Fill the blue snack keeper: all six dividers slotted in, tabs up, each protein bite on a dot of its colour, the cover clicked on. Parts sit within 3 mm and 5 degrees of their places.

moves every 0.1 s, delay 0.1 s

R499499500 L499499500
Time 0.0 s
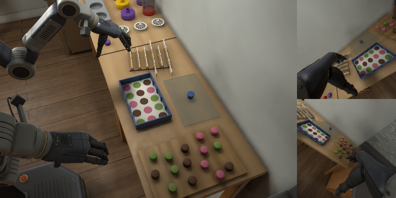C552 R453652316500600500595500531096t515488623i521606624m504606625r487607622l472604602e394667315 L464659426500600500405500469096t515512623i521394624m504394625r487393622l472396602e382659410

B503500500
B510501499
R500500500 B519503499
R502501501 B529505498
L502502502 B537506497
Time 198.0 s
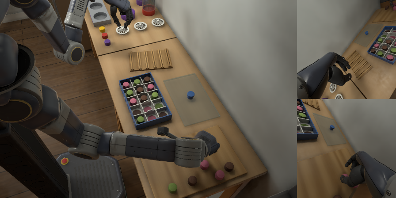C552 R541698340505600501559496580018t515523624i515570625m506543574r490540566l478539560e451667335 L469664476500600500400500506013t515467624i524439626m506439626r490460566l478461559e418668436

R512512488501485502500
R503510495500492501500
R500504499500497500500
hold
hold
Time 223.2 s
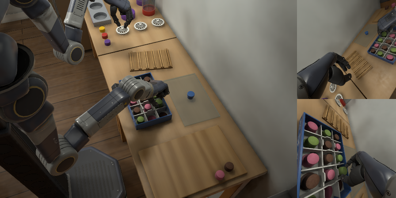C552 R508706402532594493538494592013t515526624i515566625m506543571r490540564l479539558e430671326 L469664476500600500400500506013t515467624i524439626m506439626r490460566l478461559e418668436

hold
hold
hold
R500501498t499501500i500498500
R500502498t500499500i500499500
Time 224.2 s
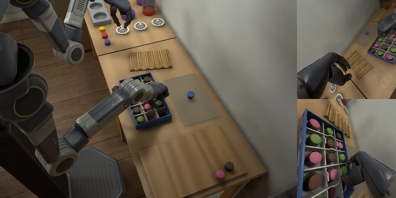C552 R508708402532594493538494592013t517528623i515569626m506543571r490540564l479539558e429671326 L469664476500600500400500506013t515467624i524439626m506439626r490460566l478461559e418668436

R502478496t498495501
R510475484500501500500t499498500m500500501
R519477469i500501500m500500502r500500501l500500501
R527486458499501501500r500500502
R532494452499502501500m500500502l500500502
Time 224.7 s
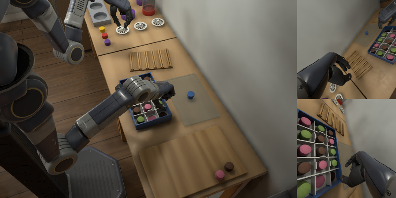C552 R514697392532594493539494592018t515524624i515570626m506543573r490540564l479539558e430671327 L469664476500600500400500506013t515467624i524439626m506439626r490460566l478461559e418668436

R533498449499502500500
R533500449499502500500r500500501
R533500449498502500500
R533499449
R533499449499501501500e529495516
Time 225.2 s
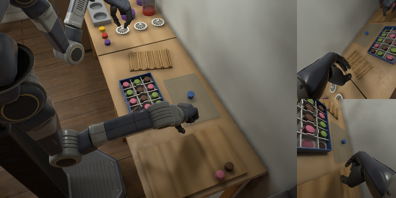C552 R532697364531594489542496591018t515524624i515570626m506543574r490540566l479539560e435670331 L469664476500600500400500506013t515467624i524439626m506439626r490460566l478461559e418668436

R534499449499502501500
R534499450498502500500
R533500449498502500500
R530504453
R526508459499502500500
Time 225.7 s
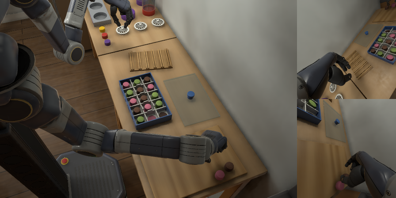C552 R551697336530595487545498589018t515524624i515570626m506543574r490540566l479539560e454666336 L469664476500600500400500506013t515467624i524439626m506439626r490460566l478461559e418668436

R517513472
R508514485499501500500
R502509495
hold
hold
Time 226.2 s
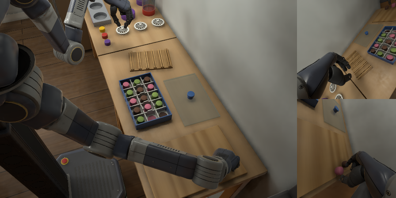C552 R558703326529595485546500589018t515524624i515570626m506543574r490540566l479539560e463662334 L469664476500600500400500506013t515467624i524439626m506439626r490460566l478461559e418668436

R499499500
hold
hold
R499505500t500498501i500502500
R499509500
R498509500t500498500
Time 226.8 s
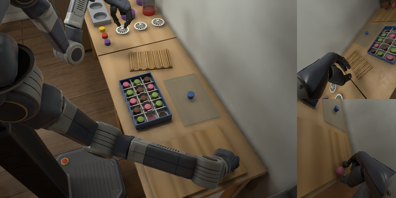C552 R558704326529595485546500589019t515523624i515571626m506543574r490540566l479539560e463662334 L469664476500600500400500506013t515467624i524439626m506439626r490460566l478461559e418668436

R499507499
hold
R499501500
hold
hold
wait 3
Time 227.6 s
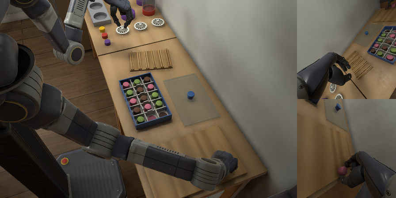C552 R558707326529595485546500589021t515522624i515572626m506543574r490540566l479539560e462663334 L469664476500600500400500506013t515467624i524439626m506439626r490460566l478461559e418668436

R499499500
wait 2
R499499500t500504500i500495499
Rt500505500i500494499
Ri500495500
Rt500504500i500497500
Rt500503500i500496500
Rt500499500i500495500
Rt500501500i500498500m500500499r500500499l500500499
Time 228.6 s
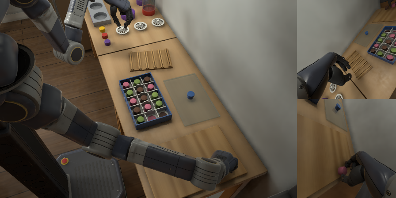C552 R558707326529595485546500589013t515527624i515567625m506543574r490540566l479539560e462663334 L469664476500600500400500506013t515467624i524439626m506439626r490460566l478461559e418668436

Rm500500498r500500498l500500498
Rt500505499i500498499
Rm500500498r500500498
R499498500l501501499
R499490500
R499481500m500500499
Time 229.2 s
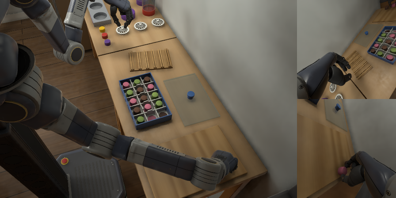C552 R558707326529595485546500589013t515527624i515566625m507543572r490540564l479539558e462663334 L469664476500600500400500506013t515467624i524439626m506439626r490460566l478461559e418668436

R497475502
R493474505
R483477516e489504508
R472483529
R464490536
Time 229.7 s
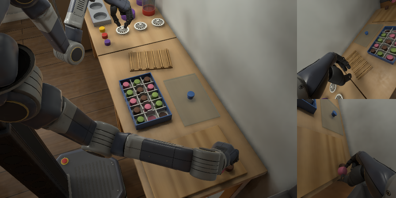C552 R555695330529594485546500589013t515527624i515566625m507543571r490540563l479540557e460663335 L469664476500600500400500506013t515467624i524439626m506439626r490460566l478461559e418668436

R461496539
R461499540
R461500540
R461500539
R461500539
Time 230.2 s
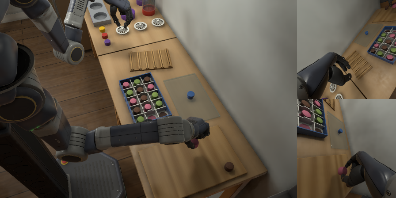C552 R534692351529594485546500589013t515527624i515566625m507543571r490540563l479540557e439670333 L469664476500600500400500506013t515467624i524439626m506439626r490460566l478461559e418668436

R461500540
R460500540
R460500540
R462500539
R465504535
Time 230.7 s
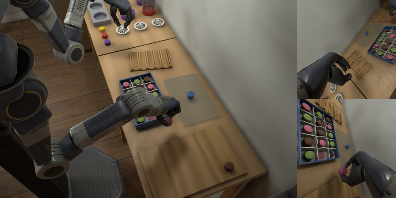C552 R513692374529594485546500589013t515527624i515566625m507543571r490540563l479540557e425670323 L469664476500600500400500506013t515467624i524439626m506439626r490460566l478461559e418668436

R470508530
R481513518
R493515506
R498510500
hold
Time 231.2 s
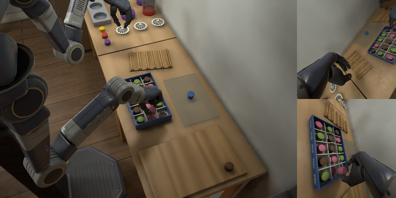C552 R500698387529594485546500589013t515527624i515566625m507543571r490540563l479540557e423670318 L469664476500600500400500506013t515467624i524439626m506439626r490460566l478461559e418668436

hold
hold
R499506499
R499513498
R499517498
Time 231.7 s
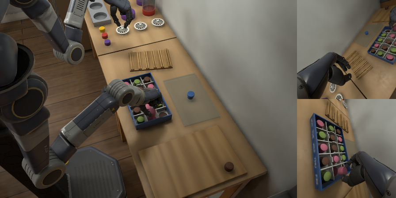C552 R500701387529595485546500589013t515527624i515566625m507543571r490540563l479540557e423670317 L469664476500600500400500506013t515467624i524439626m506439626r490460566l478461559e418668436

R499518499
R499514500
R499508500
R499503499
hold
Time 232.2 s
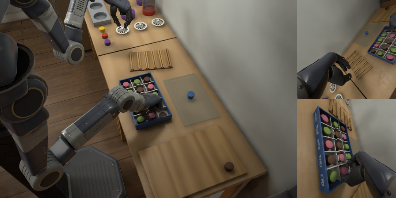C552 R500708387529595485546500589012t515527624i515566625m507543571r490540563l479540557e422670316 L469664476500600500400500506013t515467624i524439626m506439626r490460566l478461559e418668436

hold
R499500499t500501500i500498500
R499501498t499500500i500499500
Rt500498500i500501500
R500500498t500496500i500503500
R500498499
R500495499
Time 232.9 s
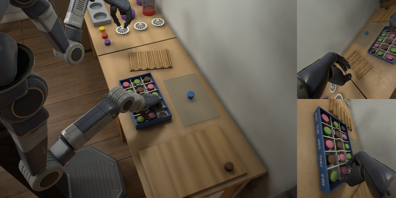C552 R500708387529595485546500589013t515528624i515568626m507543571r490540563l479540557e422670315 L469664476500600500400500506013t515467624i524439626m506439626r490460566l478461559e418668436

R500487498t500496501
R502479496t499496501
R513476488
R525478479500499500500t499499500m500500501r500500501l500500501
R536486471m500500502r500500502
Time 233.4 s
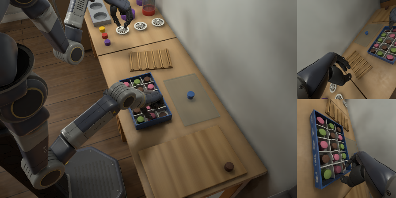C552 R503700384529595485546500589018t515523625i515570626m507543571r490540563l479540557e423670317 L469664476500600500400500506013t515467624i524439626m506439626r490460566l478461559e418668436

R543494466501499500500t500501500l500500502
R545498464m500500502
R545499464500499499500r500500501l500499501
R545499464500499499500m500500502
R545499463
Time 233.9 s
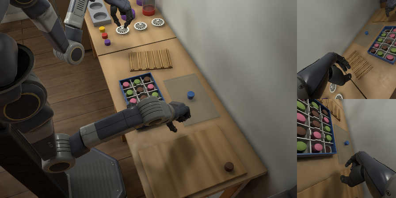C552 R526696366529595487545499590018t515524624i515570626m507543573r490540566l479540559e432671329 L469664476500600500400500506013t515467624i524439626m506439626r490460566l478461559e418668436

R545499463501499499500e540492522
R544500464
R544500465
R544500464500499499500
R540503467
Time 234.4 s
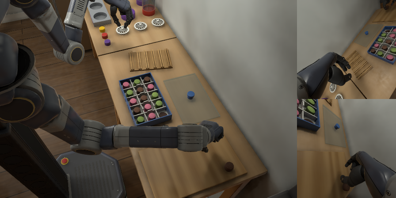C552 R551697347530595488543497590018t515524625i515570626m507543574r490540566l479539559e454666338 L469664476500600500400500506013t515467624i524439626m506439626r490460566l478461559e418668436

R534508471
R522512481500500499500
R510514491
R503509497
hold
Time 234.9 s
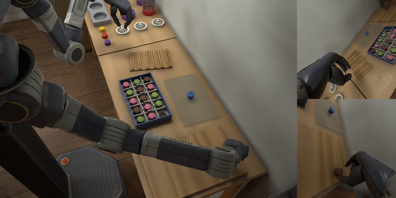C552 R567702334531595489542496591018t515524625i515570626m507543574r490540566l479539559e470658335 L469664476500600500400500506013t515467624i524439626m506439626r490460566l478461559e418668436

hold
hold
R499505500t500498500i500502500
R499509500
R498510499
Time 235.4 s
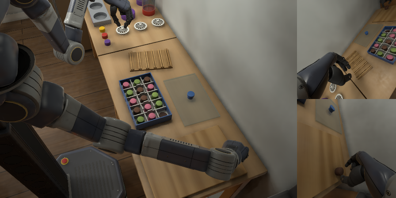C552 R567704334531594489542497591018t515524625i515570626m507543574r490540566l479539559e470658335 L469664476500600500400500506013t515467624i524439626m506439626r490460566l478461559e418668436

R498507499
R499504500
R499501500
hold
hold
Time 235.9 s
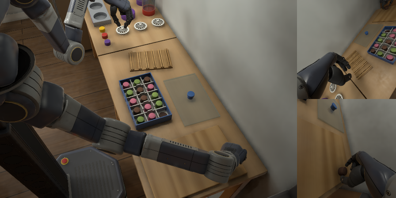C552 R567707334531594489542496591021t515522625i515572626m507543575r490540566l479539559e470658335 L469664476500600500400500506013t515467624i524439626m506439626r490460566l478461559e418668436

Rt500505500i500494500
Rt500506500i500493500
Rt500506500i500493500
Rt500505500i500493500
Rt500503499i500495499m500500499
Rm500500498r500500499l500500499
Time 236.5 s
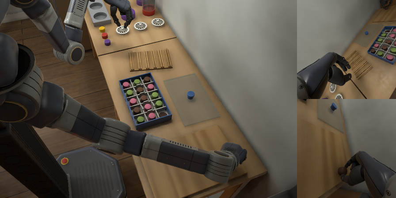C552 R567707334531594489542496591013t515527625i515566627m507543575r490540566l479539559e470659335 L469664476500600500400500506013t515467624i524439626m506439626r490460566l478461559e418668436

Rm500500497r500500498l500500498
Ri501497499
R499497500r500501498
R499489500
R499480500
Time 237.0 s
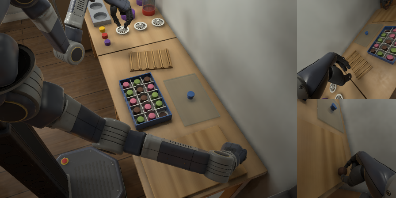C552 R567706334531594489542497591013t515526624i515565626m507543572r490541564l478539557e470659335 L469664476500600500400500506013t515467624i524439626m506439626r490460566l478461559e418668436

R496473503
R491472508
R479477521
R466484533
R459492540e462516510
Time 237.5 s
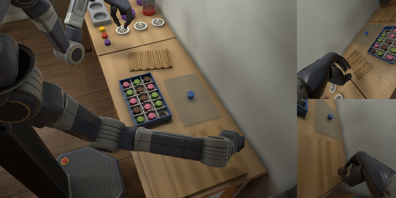C552 R561694340531594489542496591013t515526624i516565626m507543572r490541563l478539557e466660337 L469664476500600500400500506013t515467624i524439626m506439626r490460566l478461559e418668436

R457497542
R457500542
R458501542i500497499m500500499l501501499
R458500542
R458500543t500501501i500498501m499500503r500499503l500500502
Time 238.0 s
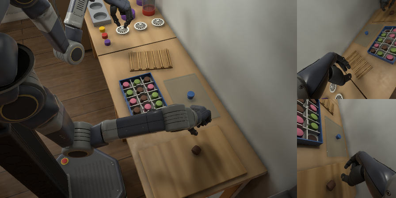C552 R538692364531594489542497591008t515529624i516562625m507543571r490541563l479539557e444668337 L469664476500600500400500506013t515467624i524439626m506439626r490460566l478461559e418668436

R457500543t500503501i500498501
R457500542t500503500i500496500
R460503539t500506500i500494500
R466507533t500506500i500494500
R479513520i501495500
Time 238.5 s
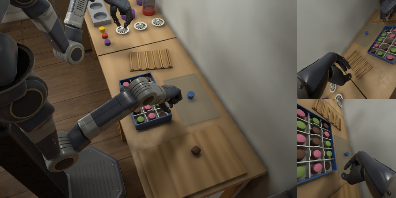C552 R516693387531594489542497591001t515534624i516557626m506543574r490540566l478539559e431671329 L469664476500600500400500506013t515467624i524439626m506439626r490460566l478461559e418668436

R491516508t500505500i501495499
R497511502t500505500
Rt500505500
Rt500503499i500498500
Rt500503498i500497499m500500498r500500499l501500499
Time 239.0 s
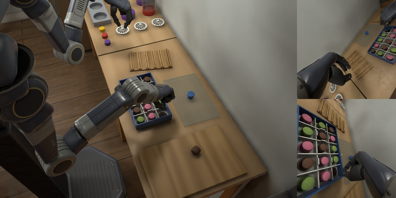C552 R512699391531594489542497591000t515540625i517552626m506543574r490540566l478539559e429671326 L469664476500600500400500506013t515467624i524439626m506439626r490460566l478461559e418668436

R500498498501501501500t500502499r500500498
R501494497502505503500t500497500i500502500r500500499
R503490495503510506500t500488500i499514501m500500501l500500501
R508489488505517509500t500482500i498520500m500500502r500500501
R513491482508522512500t500484500i498519500
